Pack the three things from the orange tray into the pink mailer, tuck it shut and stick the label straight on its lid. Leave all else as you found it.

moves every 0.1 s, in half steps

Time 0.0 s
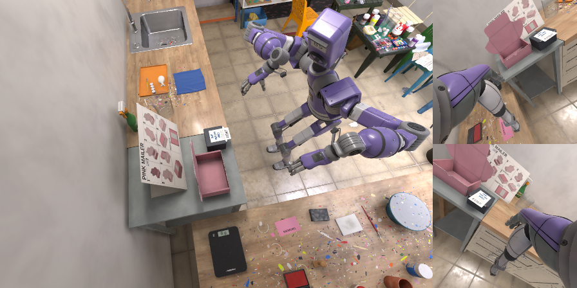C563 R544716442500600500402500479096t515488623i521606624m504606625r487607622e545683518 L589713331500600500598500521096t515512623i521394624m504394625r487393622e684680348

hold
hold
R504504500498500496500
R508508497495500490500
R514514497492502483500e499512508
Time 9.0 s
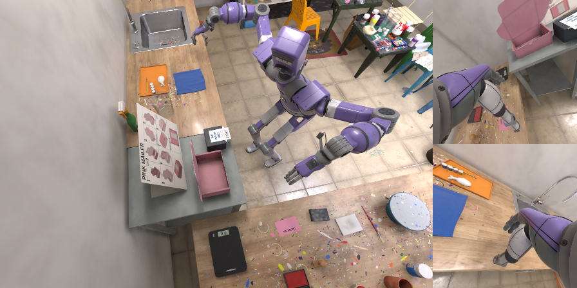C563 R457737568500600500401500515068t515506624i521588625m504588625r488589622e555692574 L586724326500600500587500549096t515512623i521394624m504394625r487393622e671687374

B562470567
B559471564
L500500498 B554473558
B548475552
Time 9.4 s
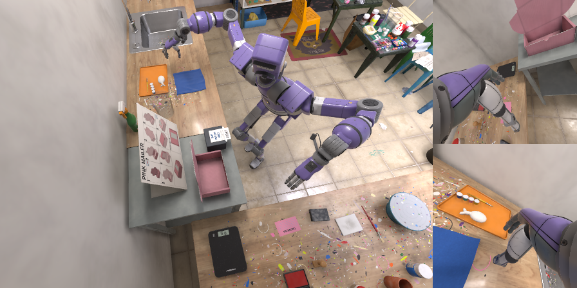C563 R413737536500600500400500496068t515506624i521588625m504588625r488589622e509692561 L584724323500600500577500564096t515512623i521394624m504394625r487393622e660687385

B542478545
B533483537
R502498500 B523488526
B513493515
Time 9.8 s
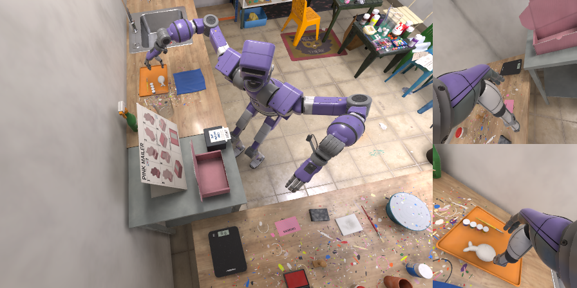C563 R390737514500600500401500485068t515506624i521588625m504588625r488589622e483692549 L584724321500600500569500572096t515512623i521394624m504394625r487393622e652687391

hold
hold
hold
hold
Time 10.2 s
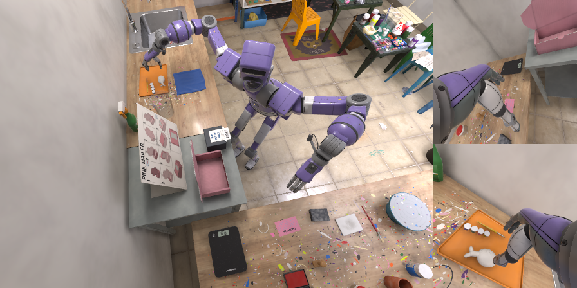C563 R390737512500600500401500484068t515506624i521588625m504588625r488589622e481692548 L585724321500600500568500573096t515512623i521394624m504394625r487393622e652687391

hold
R506530501500498500500
R515560505500494500500
R517574506500494500500
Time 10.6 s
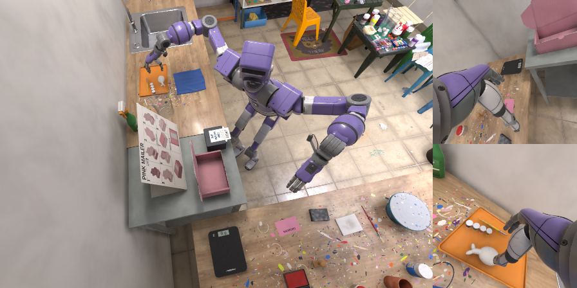C563 R391743513500600500402500483068t515506624i521588625m504588625r488589622e482692549 L585724321500600500568500573096t515512623i521394624m504394625r487393622e652687391

R515574505500496500500
R510562501
R506550499
R500536500
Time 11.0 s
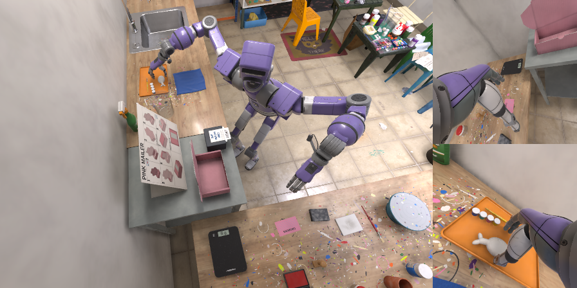C563 R393756513500600500402500481068t515506624i521588625m504588625r488589622e483693549 L585724321500600500568500573096t515512623i521394624m504394625r487393622e652687391

R496528498
R492520499
R492514499
R496512500
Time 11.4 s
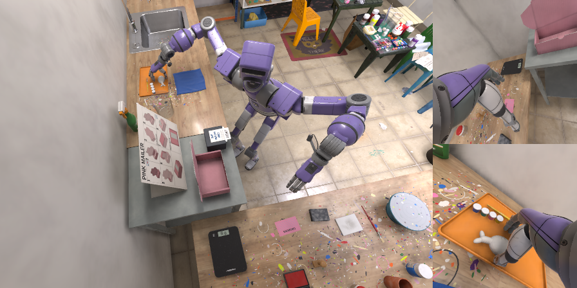C563 R391760513500600500402500481068t515506624i521588625m504588625r488589622e481694549 L585724321500600500568500573096t515512623i521394624m504394625r487393622e652687391

R500514500
R502510500
hold
Rt500499500
